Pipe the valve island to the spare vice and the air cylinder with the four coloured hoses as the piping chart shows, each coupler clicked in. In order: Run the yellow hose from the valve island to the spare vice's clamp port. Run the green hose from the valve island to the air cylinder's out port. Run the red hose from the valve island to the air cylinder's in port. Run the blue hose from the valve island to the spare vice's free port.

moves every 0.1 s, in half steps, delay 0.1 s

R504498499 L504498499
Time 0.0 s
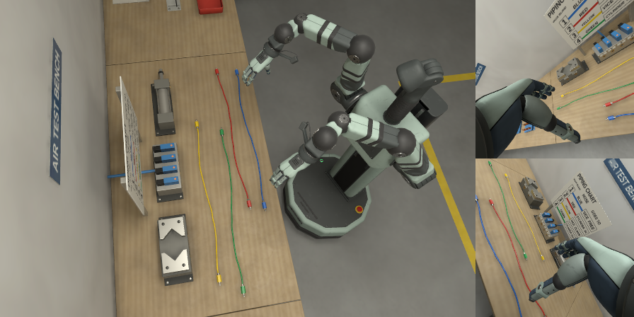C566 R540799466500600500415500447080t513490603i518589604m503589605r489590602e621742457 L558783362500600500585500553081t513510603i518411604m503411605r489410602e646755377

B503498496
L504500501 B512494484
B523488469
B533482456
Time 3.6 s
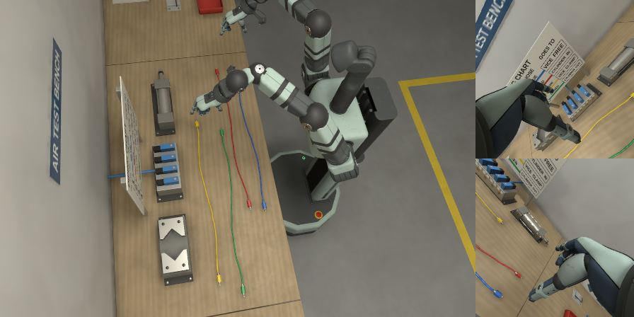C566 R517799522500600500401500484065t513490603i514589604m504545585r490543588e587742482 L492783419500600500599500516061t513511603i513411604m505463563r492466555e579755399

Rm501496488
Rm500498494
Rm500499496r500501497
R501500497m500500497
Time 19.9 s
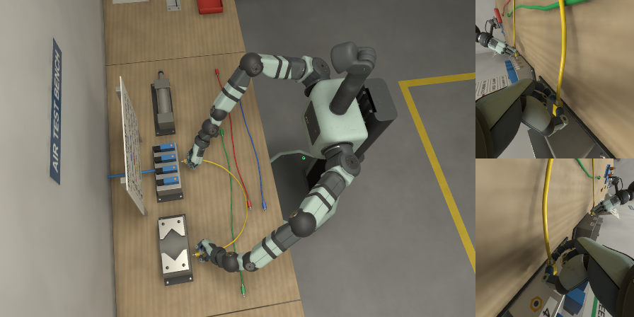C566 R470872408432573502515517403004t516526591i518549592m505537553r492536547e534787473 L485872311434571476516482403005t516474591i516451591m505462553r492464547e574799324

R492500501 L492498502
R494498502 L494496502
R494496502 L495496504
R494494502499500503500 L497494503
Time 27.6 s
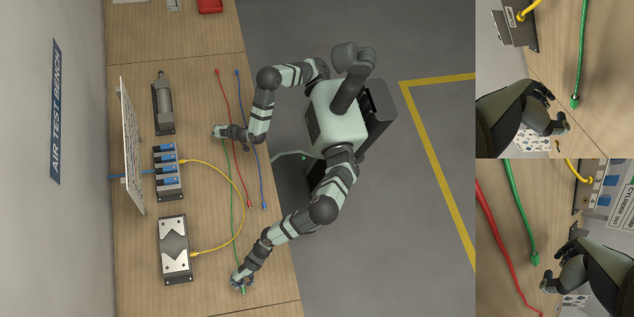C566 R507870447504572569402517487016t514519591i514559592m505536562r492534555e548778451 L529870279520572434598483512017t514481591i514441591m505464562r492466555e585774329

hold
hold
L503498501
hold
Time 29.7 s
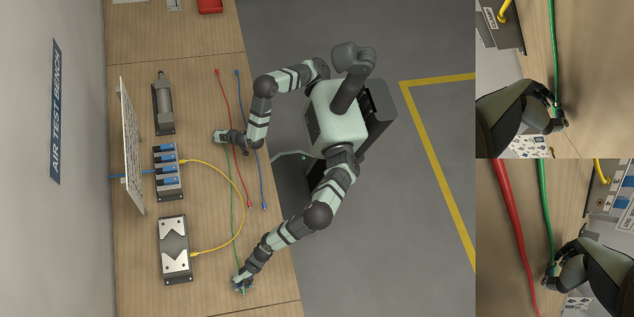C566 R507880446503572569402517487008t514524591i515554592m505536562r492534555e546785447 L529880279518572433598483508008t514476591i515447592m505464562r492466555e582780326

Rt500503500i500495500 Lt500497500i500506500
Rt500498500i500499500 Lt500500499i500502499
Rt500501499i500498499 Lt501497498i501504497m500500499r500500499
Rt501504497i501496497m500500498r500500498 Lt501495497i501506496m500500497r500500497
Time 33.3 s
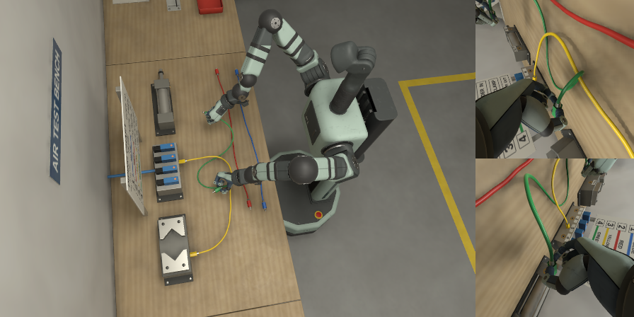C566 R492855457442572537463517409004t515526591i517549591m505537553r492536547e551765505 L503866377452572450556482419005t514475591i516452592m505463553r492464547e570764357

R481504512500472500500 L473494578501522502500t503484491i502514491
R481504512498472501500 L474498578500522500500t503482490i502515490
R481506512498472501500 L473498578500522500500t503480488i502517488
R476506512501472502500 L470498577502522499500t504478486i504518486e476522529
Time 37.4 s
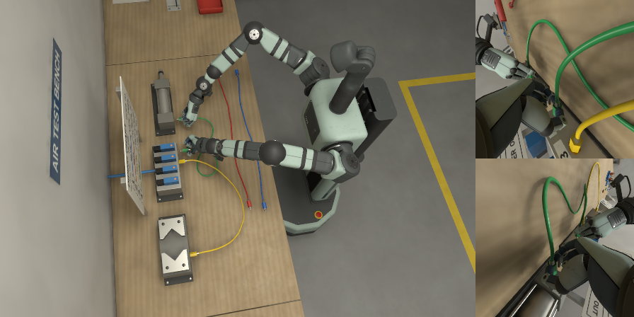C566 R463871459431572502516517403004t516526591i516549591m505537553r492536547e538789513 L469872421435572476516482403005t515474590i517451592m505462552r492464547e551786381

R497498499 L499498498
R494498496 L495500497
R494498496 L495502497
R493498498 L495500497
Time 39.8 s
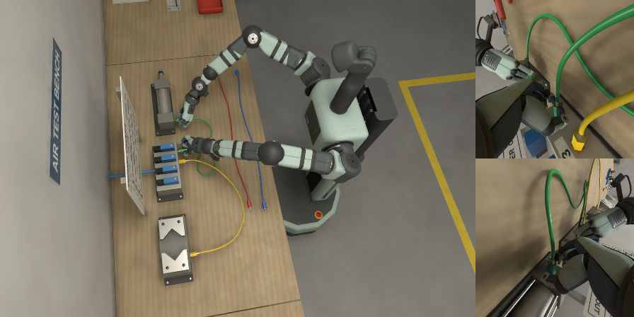C566 R459871458431572502516517403004t517527590i516550592m505537553r492537547e536791510 L465872421435572476516482403005t518474591i515452592m505462553r492464547e549790382

R482498497t501520488i503481487 L483498493
R480500498 L479500492
R479500498i504482488 L476500491
R479500498 L476498491
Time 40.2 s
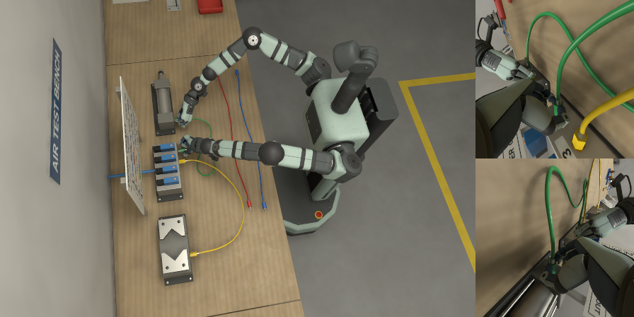C566 R458871457431573502516517403004t519527590i516549591m505537553r492537547e536792508 L464871421435573476516482403005t520474590i515452591m505462553r492464547e549792382

R479498498 L476498491
R480498498 L478498490t496479488i504518488
R482498497 L480498492
R485498499 L482498491
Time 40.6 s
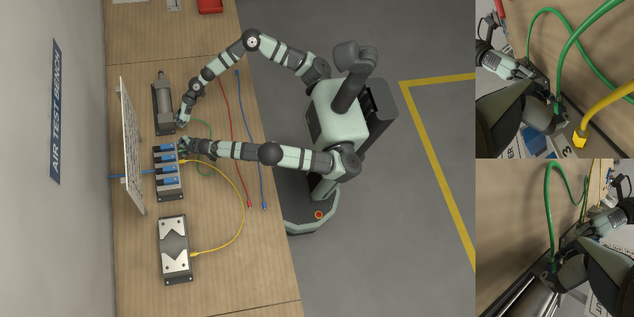C566 R456871457431573502516517403004t519527590i515549591m505537553r492537547e535793507 L462871421435573476516482403005t521474591i515452591m505462553r492464547e548793383

hold
Rt497520488i504481487
hold
hold
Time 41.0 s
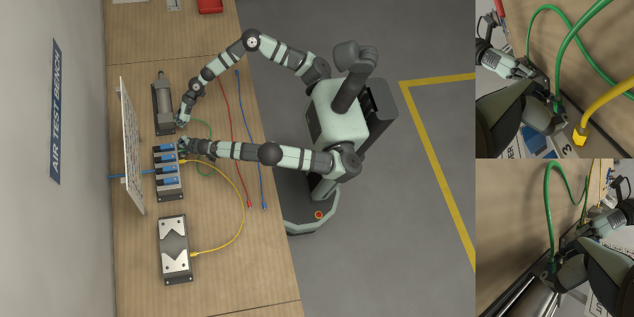C566 R456871457432573501516517403004t519527590i515549591m505537553r492537547e535793507 L461871420435572476516482403005t519474591i515452591m505462553r492464547e548794383

Lt497479487i504518487
hold
Re499508503 Lt497483491i503515491
R494498500 L499498496t499494497i501506497
R503498501 L510500499t500501500i500501500
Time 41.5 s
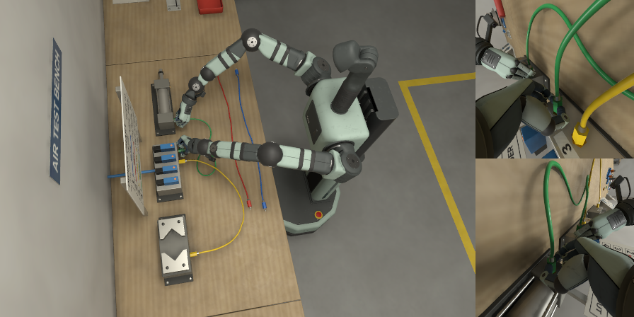C566 R456871457432573502516517403004t519527590i515549591m505537553r492537547e535794508 L461871420435572476516482403005t519474591i516452591m505462553r492464547e548794383

R504500501 L519502500i500499500
L528502502t501501500
L531500505t501501499i500499499
L528500503t501503499i500497499
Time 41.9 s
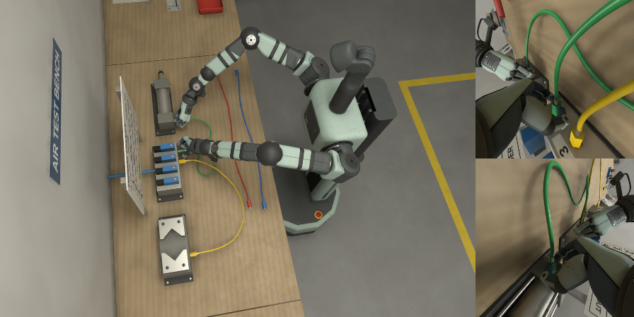C566 R456871457431572502516517403004t519527590i515549592m505537553r492537547e535792509 L464872420435572476516482403007t518476591i515450592m505462553r492464547e549790382

R502498499t496518489i504482488 L517500501t498505499i499494499m500501503r500501502
Rt495514492i503486491m500501499r500500499 Lt497502500m500502506r500502505
Rt495509495i502490494 Lt496499500i499497500m500502506r500502506
Rt496511494i503488492 Lt497498501i500502501m500501507r500502507
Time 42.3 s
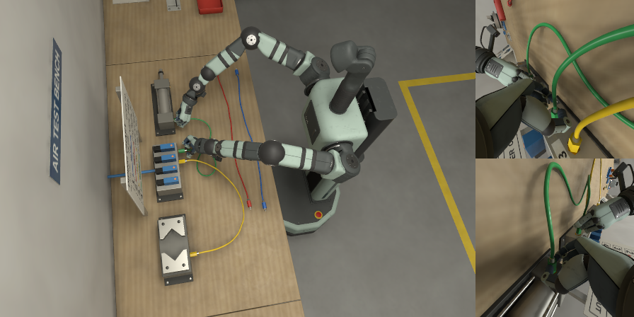C566 R456871458431572502516517403004t517527590i515550592m505538553r492537547e536792509 L467872421435572476516483403013t518480590i515445591m505463556r492465549e550788382

Rt498513493i503486491 Lt498495501i500504501r500501505
Rt499515492i504484489r500500501 L502498499t499495500i500504500
Rt499517491i504483488m500500501 Li501505500
Rt500519489i504481486 Lt500497500i501505500
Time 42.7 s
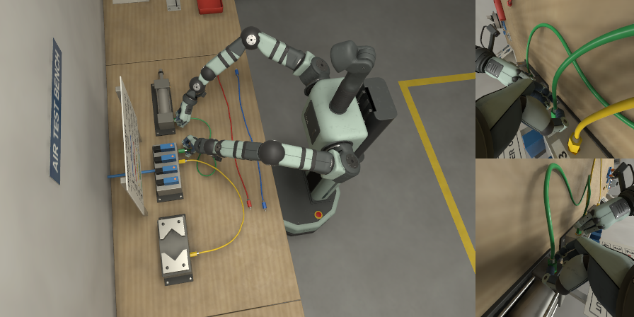C566 R456871458431572502516517403005t515526590i515550592m505538552r492537546e536792509 L467872421435572476516482403007t514475591i515448592m505464562r492467555e550788382

Rt500520488i505480485 Lt500498498i501504498m500499499r500500499
Lt501491495i502509494m500500498r500500498
Lt502484490i503514489m500500497r500500497
Lt502483490i502513490m500500497
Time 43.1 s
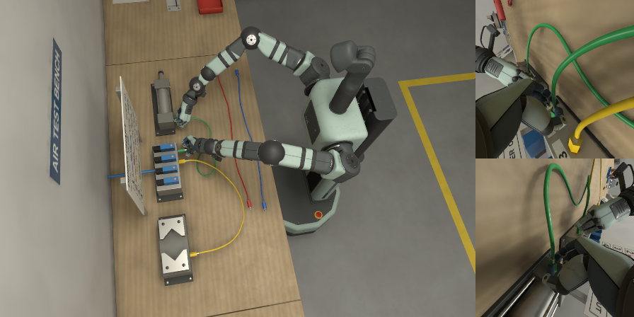C566 R456871458431572502516517403005t515527590i515550592m505538553r492537547e536792509 L467872421435572476516482403001t515472590i516454590m505463561r492467555e550788382

L502496499t503482490i503514491m500500497r500500498
Lt502486493i502511495m500500497r500500498
Lt501488495i501510497r500500498
L498494501t500490496i501508497m500500497r500500498
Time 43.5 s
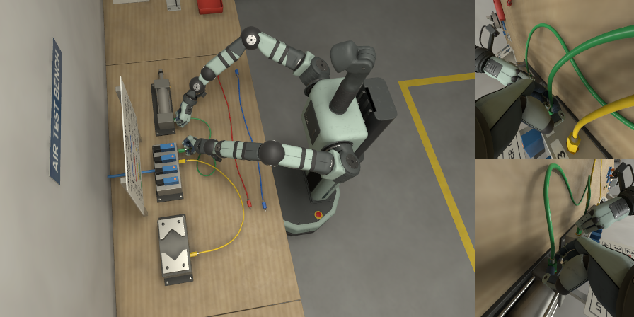C566 R456871458431572502516517403005t515527590i515550592m505538553r492537547e536792509 L468873421435572476516482403000t516466587i517459587m505464558r492466552e550788382

L494496500t500491497i501506498r500500498
R499498496 L489496499t500493498i501504499m500500498r500500498
R497498497 L486496496t499495499i500503500m500500498r500499498
L482494495t499496500i500501501m500499498
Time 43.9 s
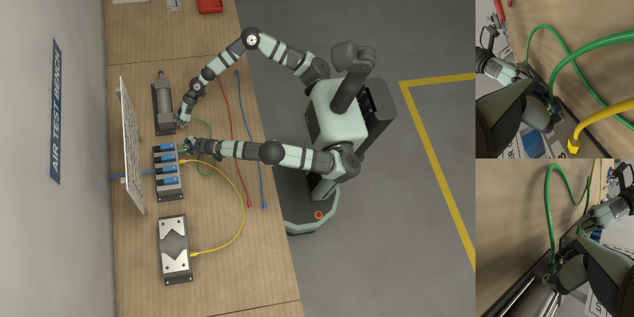C566 R456871458431572502516518403005t515527590i515550592m505538553r492537547e535793509 L468873421435573476516482403000t516467589i517460589m505464555r492466550e550789382

R495498497 L479494494t499497500i500500501m500499499
L477494493t499497500m500499501r500499500
L474494491t499498501i500499502m500500503r500499501
R492498496 L474494490i499498502m500501504r500500502
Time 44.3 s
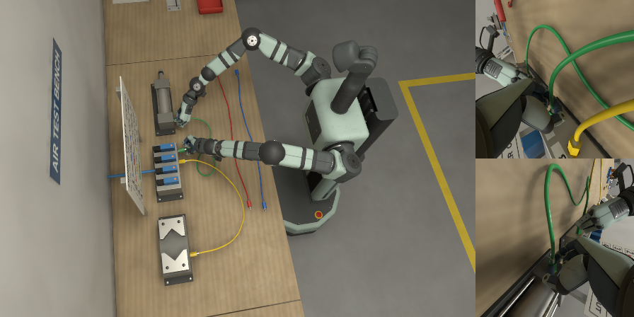C566 R456871458431572502516518403005t515527590i515550592m505538553r492537547e535793508 L467873421436573477515482403000t516468589i517461588m505463553r492465548e549790382

L474492490i499498503r500501503
Lt498497500m500500503r500501503
Lm500500503r500500503
Lr500500502
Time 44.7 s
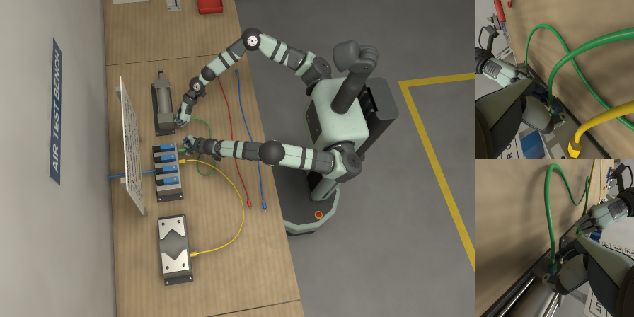C566 R456871458431572502516518403005t515527590i515550592m505538553r492537547e535793508 L467873422436573477515482403000t516470591i517461588m505464557r492466551e549791382

R495498497 Li499497504m500500502
R499498498 L482490489r500500501e499504492
R503498501 L490490489t499497499
R506498500 L500492494t498500500i499496502m500500501r500500501
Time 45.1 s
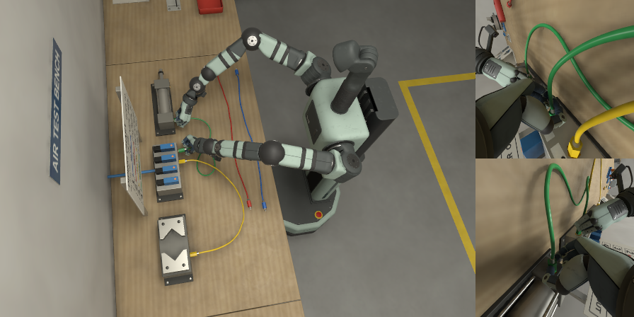C566 R456871458431572502516517403005t515527590i515550592m505538553r492537547e535793508 L466873421435572476515482403000t516469591i516459590m506464560r492466553e549791382

R509498501 L504492494t498505500i499490501m500500502r500500502
L504492494t498508500i498486501
R508498499 L503490497t498508500i498487500
Lt498507500i499493500
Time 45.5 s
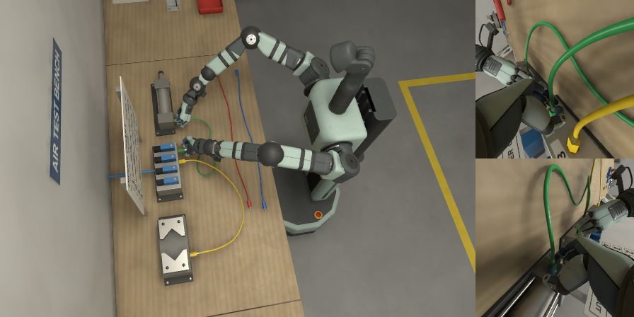C566 R456872458431572502516517403004t514527590i515550592m505538553r492537547e536792510 L466873421435572476516483403003t516473591i515450592m506464562r492466555e550789381

L506496500i500498500
Lt500501500
Rt502519489i505480483 Lt500499500
hold
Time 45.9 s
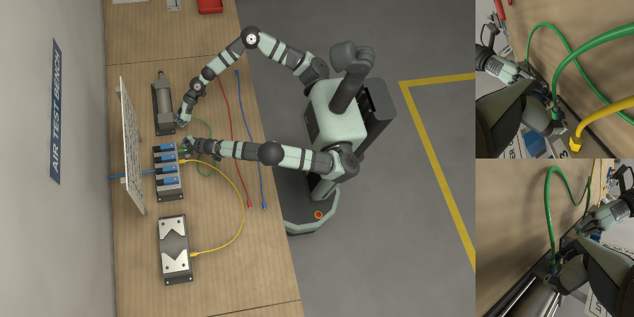C566 R456872458431572502515517403004t513527590i515550592m505538553r492537547e536792510 L467872421435572476516483403013t514479591i514444592m506464562r492466555e550788381

hold
R504498499 L504496499t500497500i500504500
R501498497 Lt500495500i500505500
R499498498t502517491i505481485 Li500505500
Rt501513494i503485489m500500499r500500499 Lt500501500i501505500
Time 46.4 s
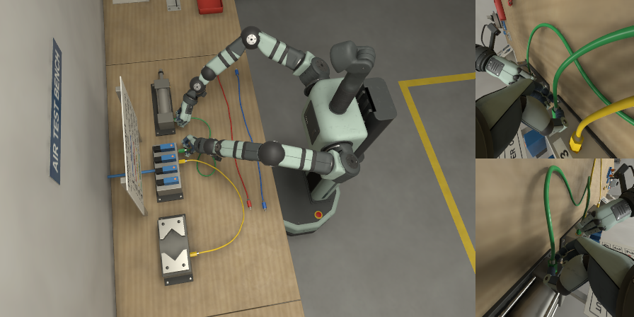C566 R456872458431572502516517403004t513527590i515550592m505538553r492537547e536792510 L467872421435572476516482403008t514476591i515447592m506464562r492466555e550788381

Rt500508496i502489492 L499498498t500500499i500502499
Rt501510496i503487491 Lt501493496i501507496m500500498r500500499
R497498499t500509496i503488492 L497498497t502483492i503514491m500500497r500500497
Rt501511495i503487490 L495498497t503479488i504518488
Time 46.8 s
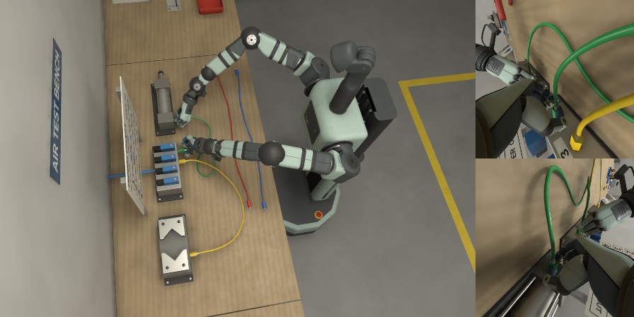C566 R456872458431572502516517403005t513526590i515549592m505538552r492537546e536792509 L467872421435572476516482403006t514475590i515451591m506463561r492466555e550788381

R496498499t501514494i503485489r500500501 L492498496m500500497
R495498497t502516493i504484488m500499501 L491498497t503480488i504517489m500500497r500500498
R495498497t502518491i504482486 L488498495t502479487r500500498
R495498497t502520490i504481485 L486498494m500500497r500500498
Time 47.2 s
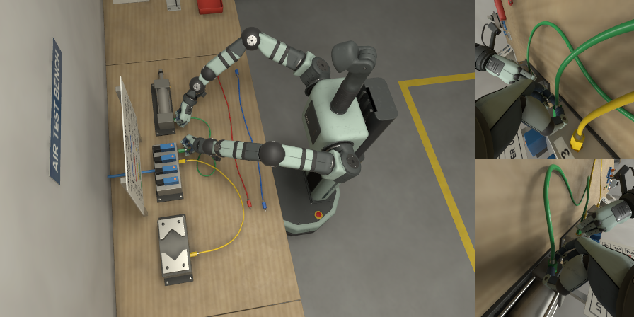C566 R456872458431572502516518403005t514526590i516549592m505538552r492537547e535793509 L466871421435572476516482403003t516474591i516454590m506463557r492466552e550789381

R493498498
L485498492t500480488i503515491m500500498r500500498
L483498493t500481489i503514492m500500498
Lt500483490i503512494m500499498r500500498
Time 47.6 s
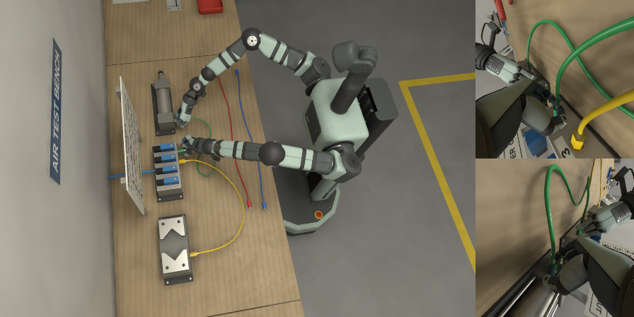C566 R456872458431572502516518403004t514526590i515549592m505537553r492537547e535793508 L465871421435572476516482403003t517474591i516454590m506463555r492466550e549790381

Lt500484491i502511494r500499498
Lt500485492i502510495
Lt500486493i502509496
Lt499487493r500499499
Lt500484491i502510495
R497498499 L494498496t501478486i504515490r500499500
R502498499 L501498496t501477485i504516489
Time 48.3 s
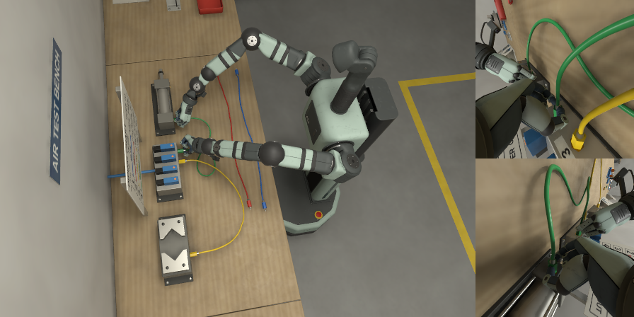C566 R456872458431572502516518403004t514526590i515549592m505537553r492537547e535793508 L465871421435572476516482403004t517474592i516454590m506462553r492464547e549790381

R509498501 L506498498t501476485i504517489
R511498503 L508498499
R513498500t502516492i504484488m500501499 L508498499
hold
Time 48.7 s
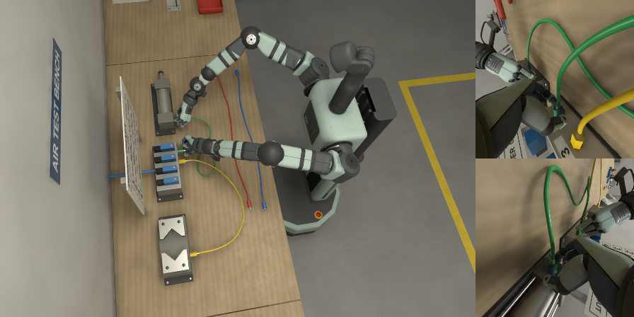C566 R456872458431572502515517403004t513527591i515550592m505537553r492537547e536792510 L465871421435572476516483403003t516474592i516454591m506462553r492464547e550789381

Rt502518490i504482486
Rt504520489i505481484
Rm500500501
R508500499t503517492i504483489 Lt501481488i503514491
R504500499t501506498i501494497m500499500 L504498499t500493497i501505498
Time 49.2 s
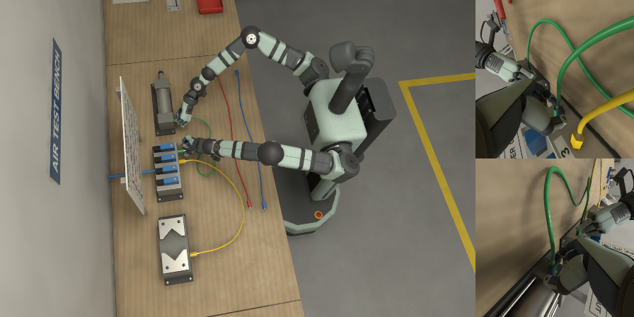C566 R457872458431572502515517403005t512527591i515549592m505538552r492537547e536792510 L465871421435572476516482403003t516474593i516454591m506462553r492464547e550788381

R501500497t500499500i501500500m500500499 L501496497t500501500i500499500
R499500498i500501500
Rt500499500 Lt500501500
R501496497t500499500i500501500 L501494497t500502500i500498500
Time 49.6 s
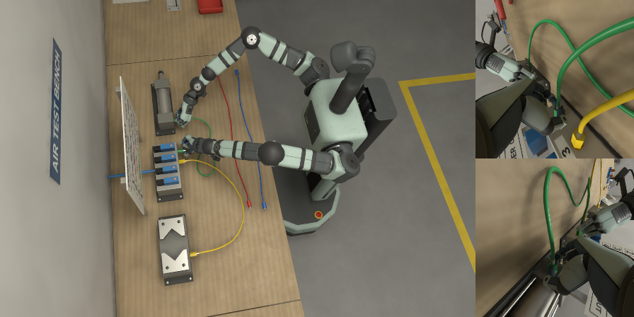C566 R457872458431572502516517403006t512525591i515550592m505538552r492537547e536792509 L466871421435572476516483403004t516475593i516454591m506462553r492464547e550789381

R504488499t500496500i500504499m500500501 L504486499t500504500i499497500
R515472501t500493499i499509499m500499504r500499503 L516470499t500505499i499492500m500501503r500501502
R529458505t501492500i499509499m500499505r500498505 L532454500t499506498i499489500m500501506r500501504
R544446511500506500500t501497500i499505500m500500505r500498505 L547444497500494500500t499504499i499490500m500501506r500501504
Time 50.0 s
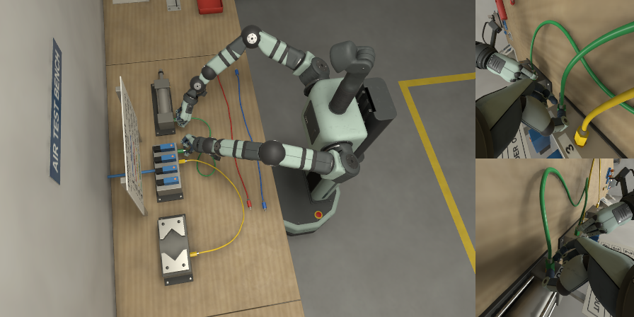C566 R457869458431572502516517403012t512522591i515555592m505538553r492537548e537790510 L467868421435572476516482403009t516478593i515450591m506463554r492464548e551786381

R551446521500512500500m500500505r500498505 L558446490500486500500t498502499m500500505r500501505
R548460537500522500500m500500505r500499504e536468541 L559466475500474500500m500500504r500501504e531450492
R539480550500530500500m500499504 L553488462500466500500r500501504e523464495
R532494555502534499500m500499503 L549500457500464500500e520474502
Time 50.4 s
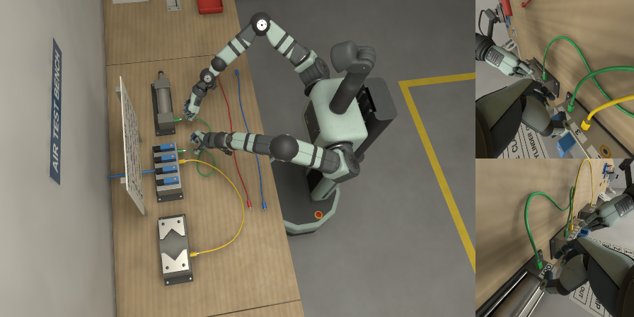C566 R467859463431572508506517402017t513518591i514560592m505537560r492534554e545780518 L478858418438572469527483405017t514481591i514440591m506464560r492465553e559772379

R528502554502536499500 L548504459500464500500e517478507
R529502552500536500500 L550504459500462500500e514482512
R530502553500536500500 L551504456498462501500
R530500553500536500500 L550502459498464501500
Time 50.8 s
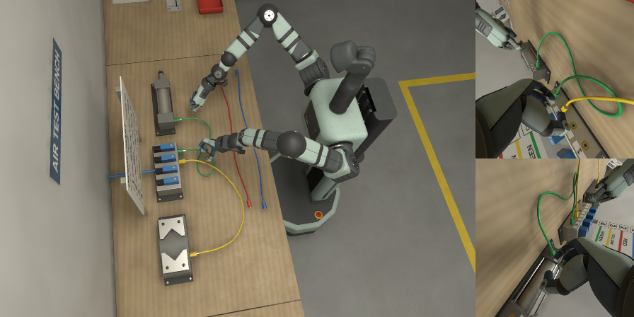C566 R474859476436572526480517404017t513519591i514560592m505536562r492534555e552778526 L489859408449572453552483417017t514481591i514440591m506464562r492466556e563766380

R529500552502534499500 L547500458500464500500
R527500552502534499500 L549502457500462500500
R527502552500536500500 L549504457500462500500
R527500550500536500500 L547504458500462500500
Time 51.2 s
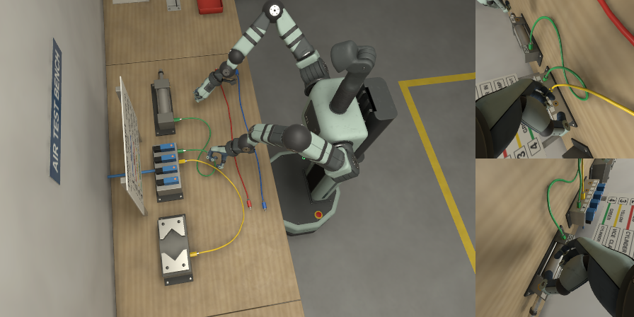C566 R480859489446572543455518413016t513519591i514560592m505536562r492534555e557776529 L500859398464572441574483435017t514481591i514440591m506464562r492466556e566763384

R529498550502536499500 L547502458500462500500
R529498550502536499500e506494500 L547500456500462500500
R527500552503536501500e505496503 L549500455500464500500
R528502554500536500500e504494499 L551500456499464498500
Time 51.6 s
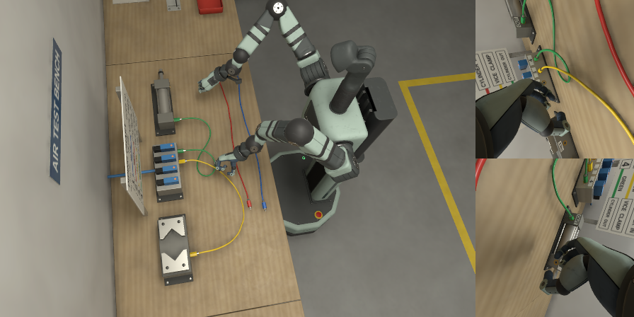C566 R486860501460572556433518428016t513519591i514560592m505536562r492534555e560774531 L510860389482572433589483458017t514481591i514440591m506464562r492466556e568761388

R528502556500536500500 L551500456499462498500
R528502556502534499500 L551502456500462500500
R528502556502534499500 L549504455500462500500
R528506556500536500500 L548508453500464500500
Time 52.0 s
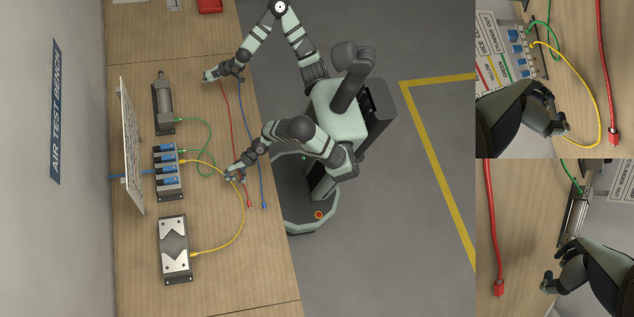C566 R493861514476572565416518449016t513519591i514560592m505536562r492534555e561772531 L522860379502572431597483485017t514481591i514440591m506464562r492466556e569760390

R528514556500536500500 L549514455498464501500
R525526553502530499500 L545528458498468501500
R522536543502524499500 L539540464500474500500
R515532529500516500500 L527534474500482500500
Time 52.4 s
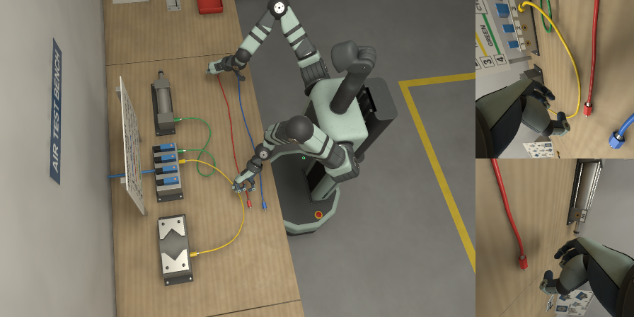C566 R499864527493572569406518472016t513519591i514560592m505536562r492534555e560773530 L533864369520572433598483511017t514481591i514440591m506464562r492466556e567763391

R511520513500508500500 L516522484500490500500
R508508504 L510512493
hold
R504500499
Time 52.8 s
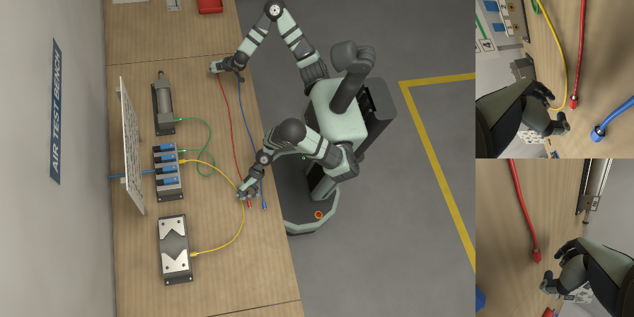C566 R502870531499572569404518480016t513519591i514560592m505536562r492534555e558775530 L536870366526572435596483520017t514481591i514440591m506464562r492466556e563767391

hold
hold
hold
L503516491502502499500e486516488
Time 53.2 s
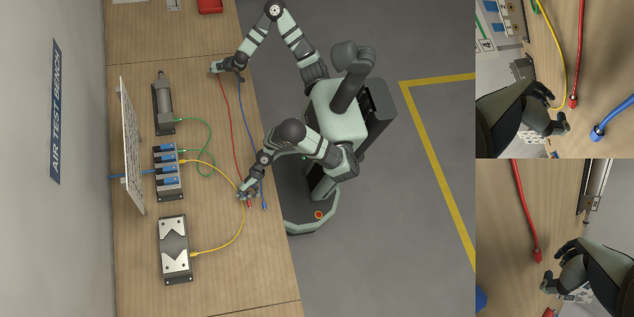C566 R502870531499572569404518480016t513519591i514560592m505536562r492534555e558776530 L537870366526572435596483520017t514481591i514440591m506464562r492466556e563767391

Re496506501 L505532484502506499500
L508534487
L513526496e479528494
L521514502e484520484
